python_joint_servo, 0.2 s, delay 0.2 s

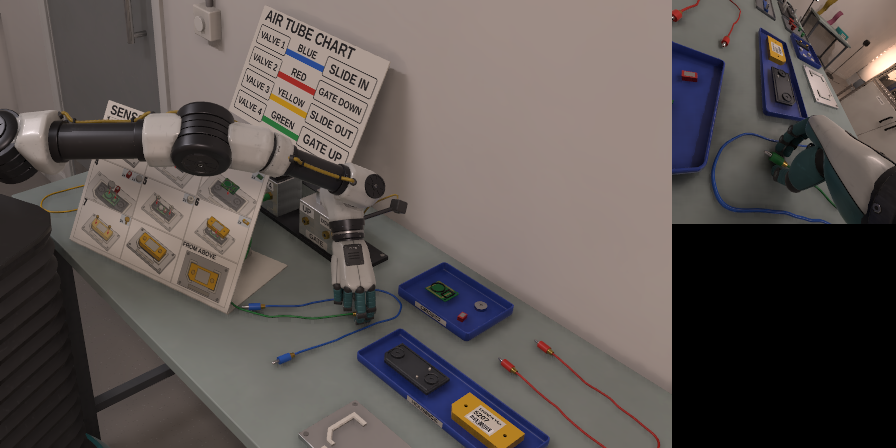R joints -54 111 47 -74 71 -64, 268 -740 875, 2 -2 -100, -82 -57 0, 20, tips 15 29 124, 24 64 125, 6 64 125, -10 40 66, -21 39 59. Torso joints 305. Base. Camera -880 -1174 1858, 77 33 -54, 41 -91 4
arm.servo_j([-0.938, 1.937, 0.814, -1.299, 1.236, -1.121])
arm.gripper.move(0.020)
arm.move_thumb(0.015, 0.029, 0.124)
arm.move_index(0.024, 0.064, 0.125)
arm.move_middle(0.006, 0.064, 0.125)
arm.move_ring(-0.010, 0.040, 0.066)
arm.move_little(-0.021, 0.039, 0.059)
torso.move(0.305)
base.move(0.000, 0.000, 0.000)

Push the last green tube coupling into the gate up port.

arm.servo_j([-0.939, 1.936, 0.814, -1.298, 1.234, -1.120])
arm.gripper.move(0.008)
arm.move_thumb(0.015, 0.035, 0.124)
arm.move_index(0.024, 0.057, 0.125)
arm.move_middle(0.006, 0.056, 0.125)
